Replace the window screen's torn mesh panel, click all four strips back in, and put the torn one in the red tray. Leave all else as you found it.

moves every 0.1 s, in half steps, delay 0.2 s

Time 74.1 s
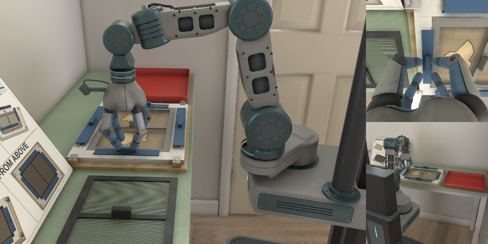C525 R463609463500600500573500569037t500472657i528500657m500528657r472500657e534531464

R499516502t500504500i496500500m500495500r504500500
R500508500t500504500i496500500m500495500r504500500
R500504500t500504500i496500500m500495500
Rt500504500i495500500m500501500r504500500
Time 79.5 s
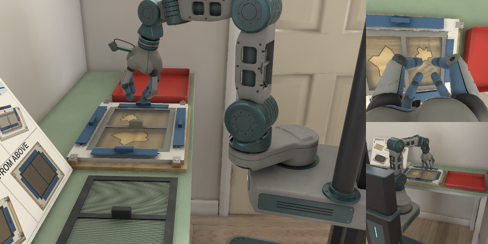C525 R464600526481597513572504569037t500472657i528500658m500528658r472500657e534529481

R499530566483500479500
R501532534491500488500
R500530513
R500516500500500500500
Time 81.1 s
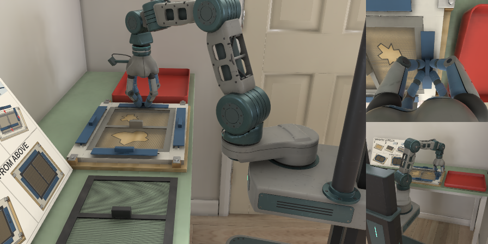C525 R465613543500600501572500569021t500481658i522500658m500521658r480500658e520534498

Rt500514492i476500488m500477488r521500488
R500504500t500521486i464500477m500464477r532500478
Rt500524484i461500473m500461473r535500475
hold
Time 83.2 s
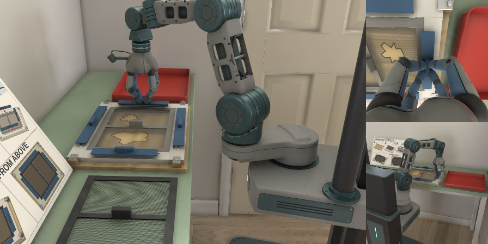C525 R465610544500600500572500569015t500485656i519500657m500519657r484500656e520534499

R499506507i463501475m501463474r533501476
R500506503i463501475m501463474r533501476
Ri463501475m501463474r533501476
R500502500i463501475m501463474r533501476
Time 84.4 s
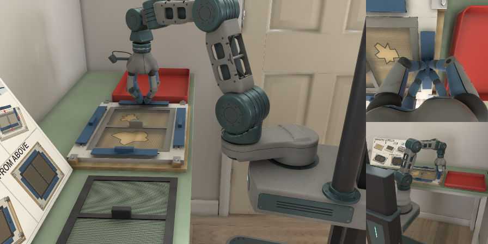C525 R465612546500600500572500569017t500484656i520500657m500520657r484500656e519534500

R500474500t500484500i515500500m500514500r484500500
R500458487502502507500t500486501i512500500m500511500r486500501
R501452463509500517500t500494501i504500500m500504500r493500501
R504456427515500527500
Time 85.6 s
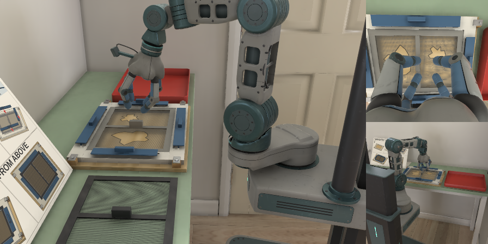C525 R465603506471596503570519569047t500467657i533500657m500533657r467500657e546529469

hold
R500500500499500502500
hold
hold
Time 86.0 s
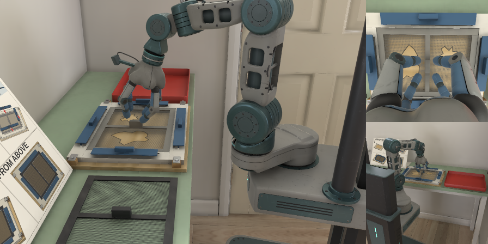C525 R465606503470595501569521569047t500467657i533500657m500533657r467500657e546529469

R500512500t500504500i496500500m500496500r504500500
R500524500
R500528500t500504500i496500500r504500500
R499526502t500504500i496500500m500496500r504500500
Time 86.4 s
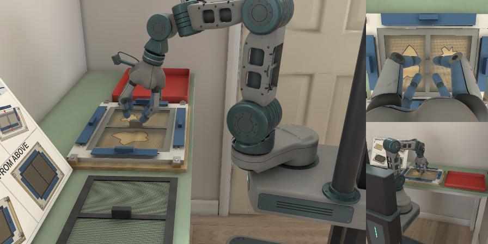C525 R465607503469595501569522569045t500468657i532500657m500532657r468500657e546529469

R500520500t500504500i496500500m500496500r504500500
R500514500t500504500i496500500m500496500r504500500
Rt500504500i496500500m500496500r504500500
Rt500504500i496500500m500497500r504500500
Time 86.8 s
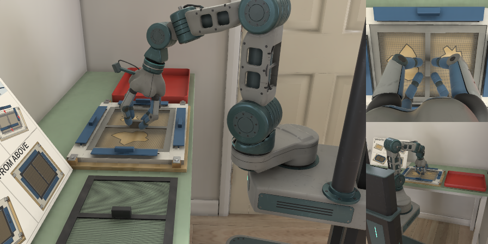C525 R465613503469595500569522569035t500473657i527500657m500527657r473500657e545529470

Rt500504501i496500501m500497501r503500501
Rt500504500i496500500m500502501r503500501
Rt500505500i501500500r504500501
Rt500502499i498500499m500501500r501500500
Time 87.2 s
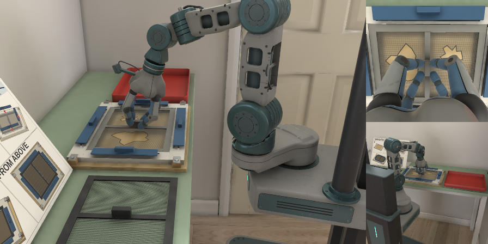C525 R465613503469595501569522569025t500479658i523500658m500523657r478500657e545529470

Rt500506497i490500496m500491497r507500496
R500502500t500510494i481500491m500483492r514500492
R500492500t500514493i477500488m500478489r520500489
R500478500t500511495i481500491m500483492r515500492
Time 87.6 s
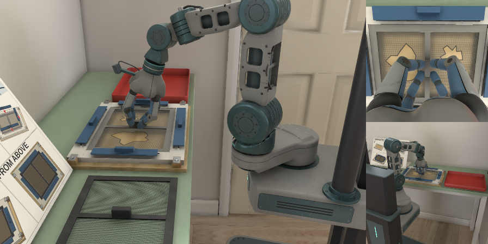C525 R465613503469595501569522569021t500481657i521500657m500521656r481500657e544529470

R500460500t500508496i485500493m500487494r512500494
R500448500
R500452500t500510496i483500492m500485493r514500493
R500466503t500511495i481500491m500483492r516500492
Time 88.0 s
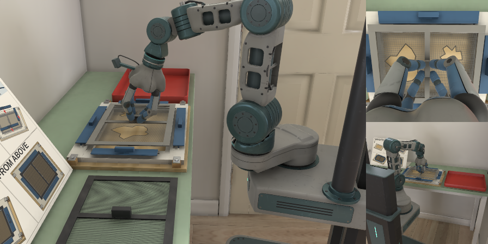C525 R465607503469595501569522569020t500482657i521500657m500521656r481500656e546529469

R500484500t500512494i479500489m500481491r518500491
R500494500
hold
Rm501481490
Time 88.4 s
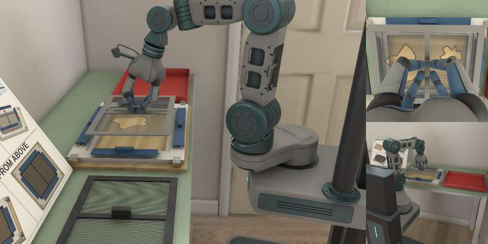C525 R465601503469595501569522569019t500482657i520500657m500520656r482500656e547529469

hold
R501500508
R501500524
R502500550
R503500577503500500500
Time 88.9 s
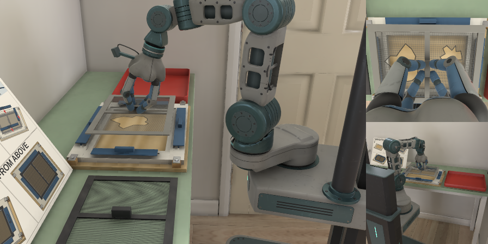C525 R465601505469595501569522569019t500482657i520500657m500520656r482500656e546529470

R504500598
R504498611502502501500
R504500621
R506500622
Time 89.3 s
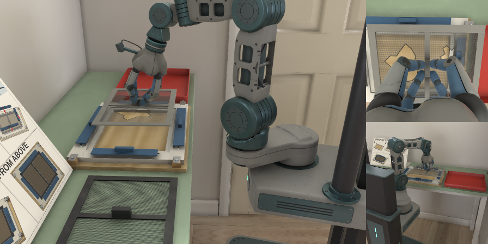C525 R466601524469595502569521569019t500482657i520500657m500520656r482500656e540529478

R506500622
R506498622
R504500621
R505500619
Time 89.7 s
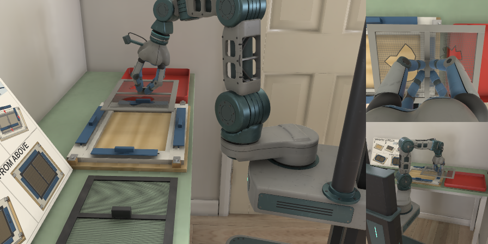C525 R467601550469595502570521569019t500482657i520500657m500520656r482500656e532530496

R505500619i479501489m501481490r518501490
R506500622i479501489m501481490r517501490
R504500621i479501489m501481490r517501491
R505500619i479501489m501481490r517501491
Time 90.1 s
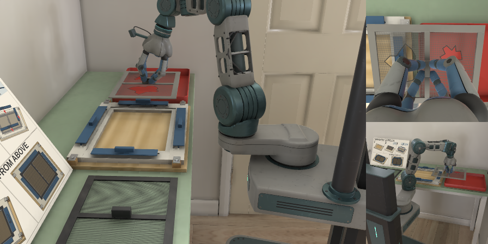C525 R468601572469595502570521569019t500482657i520500657m500520656r482500656e529532512

R506506612i479501489m501481490r517501491
R505516603i479501489m502481490r517501491e496540602
R503532577i479501489m502481490r517501491
R501552544i479501489m502481490r517501491
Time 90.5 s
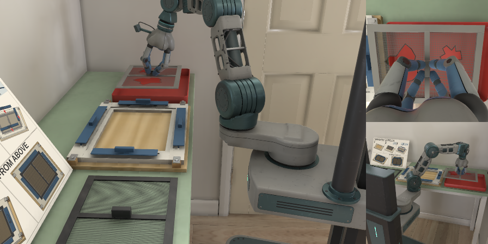C525 R469603599469595502570521569019t500482657i520500657m500520656r482500656e526540541

R499556517i479501489m502481490r517501491
R500550503i479501489m502481490r517501491
R500538500i479501489m502481490r517501491
R500528497i479501489m502481490r517501491
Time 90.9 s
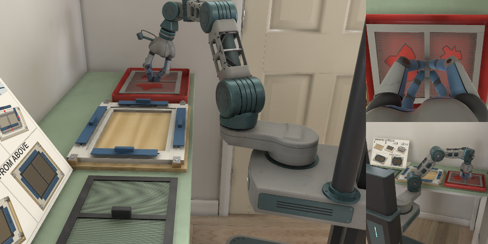C525 R469613605469595501569522569019t500482657i520500657m500520656r482500656e525545546

R500518497i479501489m502481490r517501491
Ri479501489m502481490r517501491
R500500500i479501489m502481490r517501491
Ri479502489m502481490r517502491
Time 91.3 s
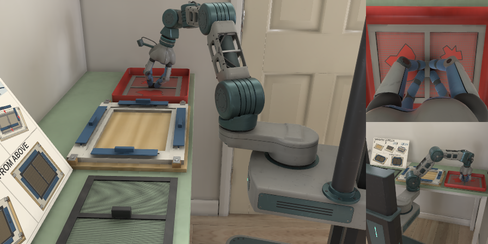C525 R469618605469595502570521569019t500482657i520500657m500520656r482500656e524545544

Ri479502489m502481490r517502491
Rt500508496i484501492m502485492r513501493
Rt500503499i495500498m501495498r505500498
R498500499t500499500i501500500m500501500r499500500
Rt500497500i503500500m500503500r497500500
R497498500t500495500i505500500m500505500r495500500
R500484500t500486500i512500500m500513500r487500500
R500466500t500486500i512500499m500514500r486500500
R501444498t500492500i507500500m500507501r491500501
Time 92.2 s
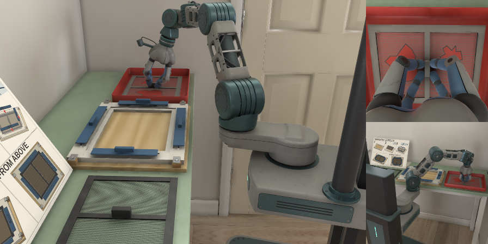C525 R469617605469595502570521569026t500479657i524500657m500523657r478500657e524545544

R499432494501500498500m500501501r497500501
R499432476508502496500i499500501
R498442450515504494500r501500500
R494462414522506492500i499500500
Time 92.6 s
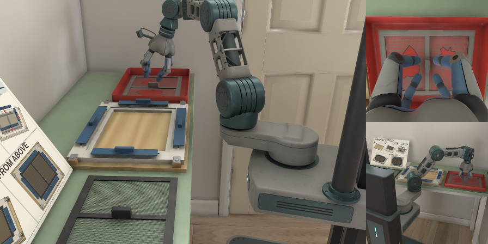C525 R469607605469595503570521569048t500467657i534500657m500534657r467500657e525543545

R497480391524508489500
R501488376519508489500
R505490374512504491500
R504492378501502496500
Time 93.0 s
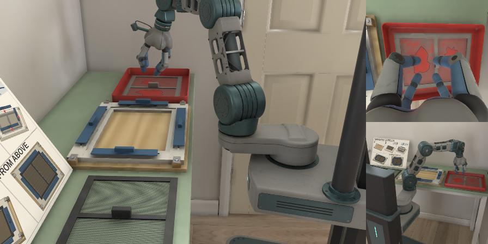C525 R468598590474595517573508568047t500467657i532500658m500533658r467500657e524536519

R501492376494498498500
R501492376493498499500
R501492376492498501500
R501492376489496501500
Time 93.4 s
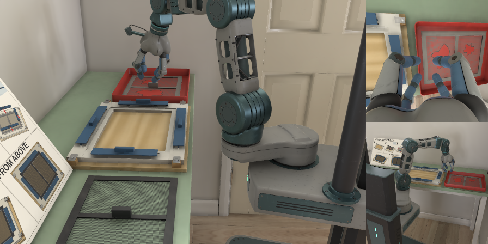C525 R468596564476595520574505567047t500467657i532500657m500533658r467500657e529531495

R500494378487496500500
R500494378486496502500
R498496376488496503500
R500498378488496503500
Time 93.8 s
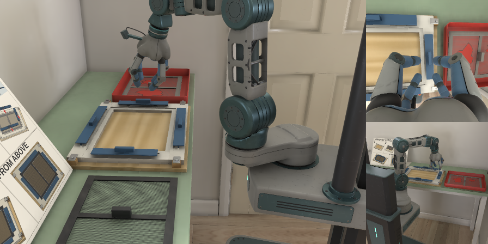C525 R468595534474596512572511568047t500467657i532500657m500533658r467500657e540529477

R500498378486494502500
R500498378484494500500
R499500379486496499500
R500502378486496499500e522500472
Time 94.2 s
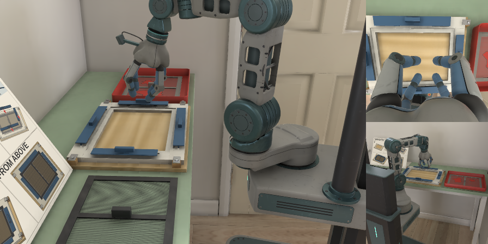C525 R468594511472596504570517569047t500467657i532500657m500533658r467500657e546529470

R500504378487496497500
R500504378487496497500
R499506379487496497500
R499508379487494497500
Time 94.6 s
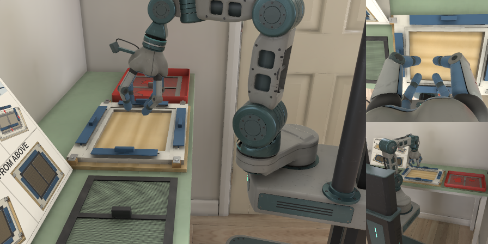C525 R468594482474596493569524569047t500467657i532500657m500533658r467500657e553529463

R499508379488496499500
R499508379488496499500
R501508379490496497500
R500510378491498498500
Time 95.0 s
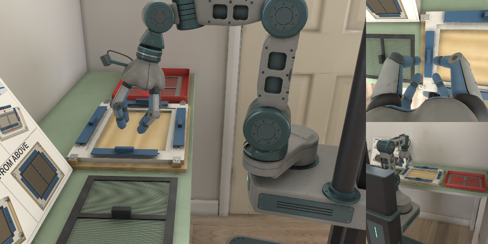C525 R468596456476596485567528568047t500467657i532500657m500533658r467500657e554529461

R500510378
R500510378506502505500
R499510379517504508500
R501516386523506510500e493514428
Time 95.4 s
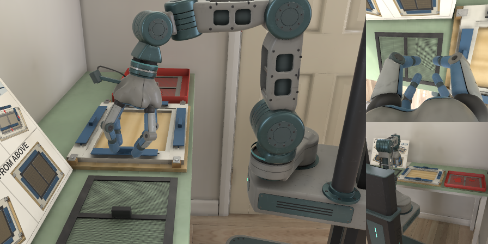C525 R468598433477595480567530568047t500467657i532500657m500533658r467500657e552529458

R502526407525508510500
R504544440521506509500
R501556470512504507500
R499552492
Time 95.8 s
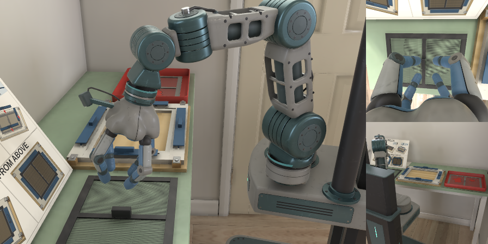C525 R468602408472596497569523569047t500467657i532500657m500533658r467500657e549532442

R501538498
R500520503
hold
hold
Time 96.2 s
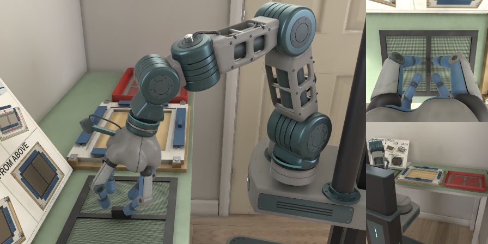C525 R468612406469595501569522569047t500467657i532500657m500533658r467500657e548533440

hold
hold
R503510502t500504501i495500500m500495500r505500500
R505520504
R505524504t500504500i495500500m500495500
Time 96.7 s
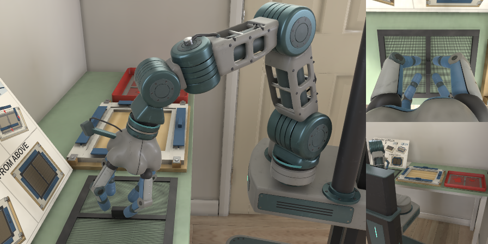C525 R468613406469595501569522569047t500467657i532500657m500533658r467500657e548533440

R503524502t500506500i495500500m500495500r505500500
R502520501t500506500i495500500m500495500r505500500
R500514500t500505500i495500500m500495500r505500500
Rt500506500i495500500m500495500r505500500
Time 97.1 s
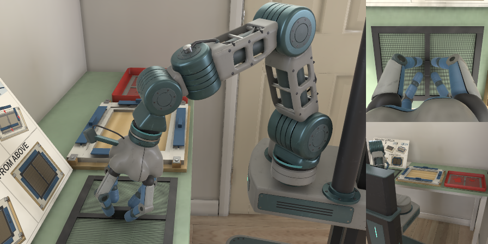C525 R468618407469595501569522569034t500473658i526500657m500526658r473500657e548534440

Rt500506500i495500500m500496500r504500500
Rt500505500i495500500m500502501r501500501
Rt500503498i495500497m500496498r504500498
Rt500508495i487500493m500487494r512500494
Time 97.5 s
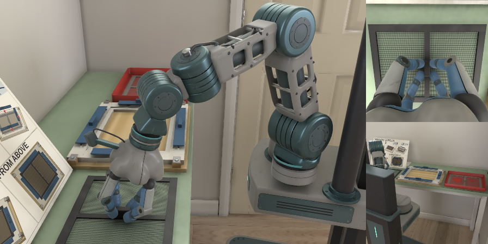C525 R469618407469595501569522569023t500479659i522500658m500522657r478500657e548534439

Rt500513492i480500488m500479489r519500489
Ri480500489r519500490
hold
R500492500
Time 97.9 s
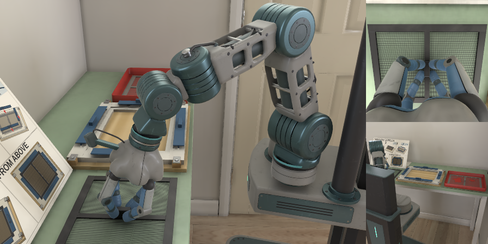C525 R468619407469595501569522569020t500481656i520500656m500520656r481500656e548534439

R500480500
R500460500t500510495i484500492m500484492r514500493
R500448500t500507497i487500494m500487494r511500495
R500440500t500508496i486500493r512500494
R500442500t500510496i484501492m500484492r515501493
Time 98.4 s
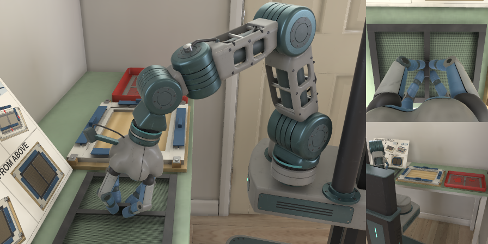C525 R468613407469595501569522569020t500481656i520500656m500520656r481500656e549533441

R500454500t500511495i482501491m500482491r517501492
R500470500t500512494i481501490m500481490r518501491
R500484500i481501490r518501491
Ri481501490
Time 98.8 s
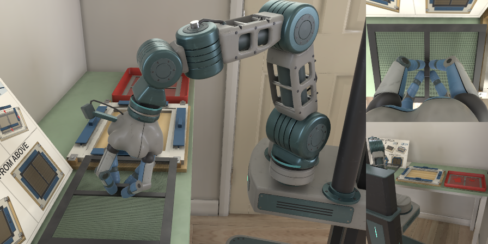C525 R469602407469595500569522569020t500481657i520500657m500520656r481500656e550532441

R500500500
hold
hold
R499500520
R498500542
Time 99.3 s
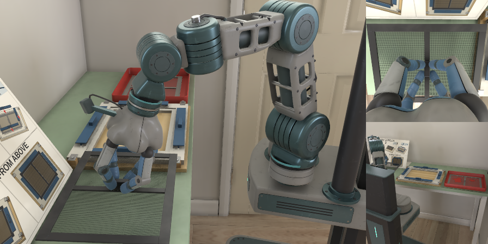C525 R468601407469595501569522569020t500481656i520500656m500520656r481500656e550532441

R496498573500500500500
R494498597
R495498616
R495498626500502497500
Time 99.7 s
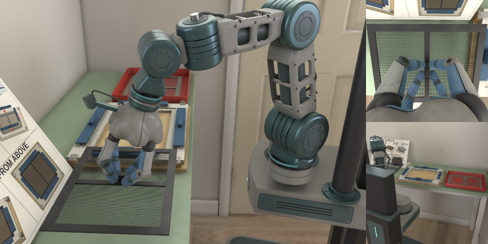C525 R468601418469595501569522569020t500481656i520500656m500520656r481500656e553530448

R495500629
R494500630e511496524
R494498630t500511495i481501490r518501491
R495498629i481501490r518501491
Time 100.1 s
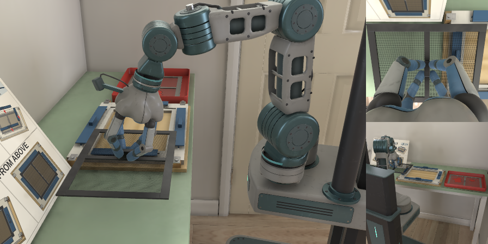C525 R467601444470595501569521569019t500481656i520500656m500520656r481500656e557529456

R494500630501502498500i481501490r518501491
R495500629i481501490r518501490
R495500629i481501490r518501490
R494500627i481501490r518501490
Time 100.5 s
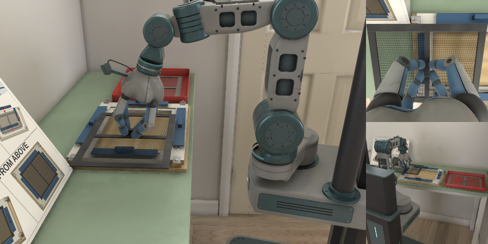C525 R466601471471596501570521568019t500481656i519500656m500519656r481500656e555529460

R494502617i481501490r518501490
R496510602i481502490m500481490r518502490
R498526567i481502490r518502490
R500542536i481502490r518502490
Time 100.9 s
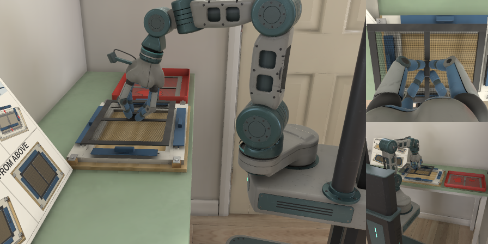C525 R465602494471596501570521568019t500481656i519500656m500519656r481500656e549529465

R500542513502500501500i481502490r518502490
R500536503i481502490r518502490
R500520500i481502490r518502490
Ri481502490r518502490
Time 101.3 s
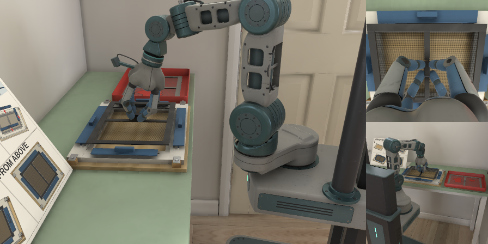C525 R465610504471596501570521569019t500481656i519500656m500519656r481500656e544529469

Ri481502490r518502490
Ri481502490r518502490
Ri481502490r518502490
R501500498i481502490r518502490
R501502498i481502490r518502490
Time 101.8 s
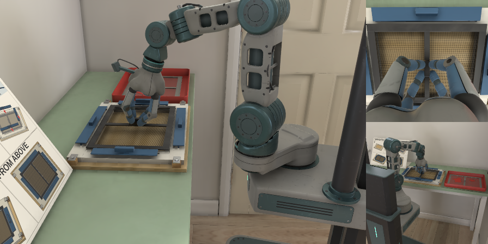C525 R465611504470596502570521568019t500481656i519500656m500519656r481500656e544529469

R501504498i481502490r518502490
R500506500i481502490r518502490
R500506500i481502490r518502490
R500506500i481502490r518502490
R500506500i481502490r518502490
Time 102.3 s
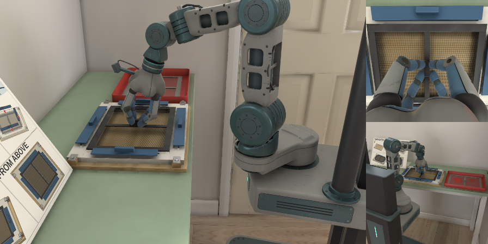C525 R465613504470596502570521568019t500481656i519500656m500519656r481500656e544529469

Ri481502490r518502490
Ri481502490r518502490
Ri481502490r518502490
Ri481502490r518502490
Rt500508496i486502493m500486493r514502493
Rt500503499i495501498m500495498r505501498
R497502500t500499500i501500500m500501500r499500500
Rt500497500i503500500m500503500r497500500
Rt500495500i505500500m500505500r495500500
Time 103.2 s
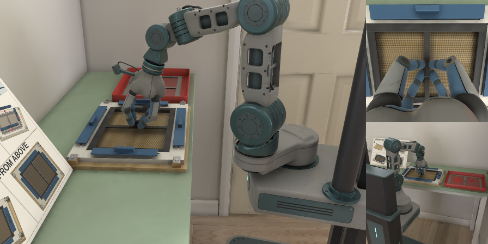C525 R465613504470595502570521568021t500480657i520500657m500520656r481500656e544529469

R499500502t500493500i507500500m500507500r493500500
R500496500t500493500i507500500m500508501r492500501
R502480501t500496501i504500501m500509502r491500502
R500464503t500499501i501500501m500505502r495500502
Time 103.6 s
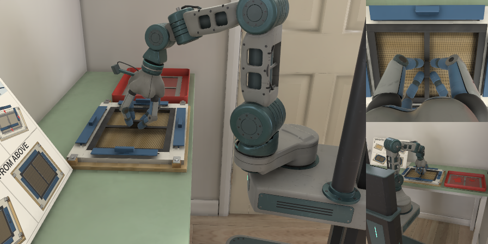C525 R465613504471596502570520568034t500473657i527500657m500526656r475500656e544529470

R500450523502500497500m500500501r500500501
R498444547508502493500
R500458584513504490500
R500476610517502488500
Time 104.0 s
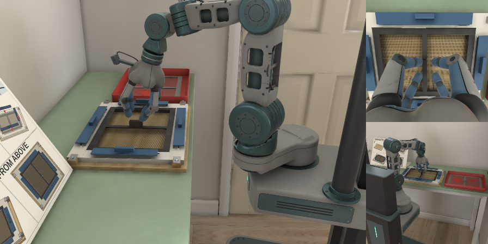C525 R465603509472596504571517569039t500472658i528500658m500529658r471500658e544529470

R499494627510500485500m500499500
R499504627499500479500
R498514613487500472500
R496522589482500468500e412532601
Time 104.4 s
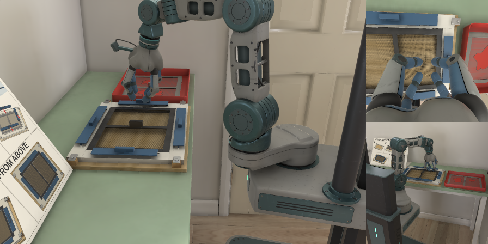C525 R465601533484598510572505569037t500472658i528500658m500528658r472500658e532530483

R498526554486500479500e438528568
R500526523493500489500
R501514506
hold
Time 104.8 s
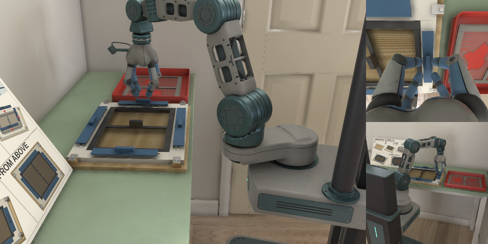C525 R465605546500600500573500569037t500472658i528500658m500528658r472500658e519535498

hold
hold
R498514499500498500500t500505500i494500500m500495500r505500500
R497526498500496500500
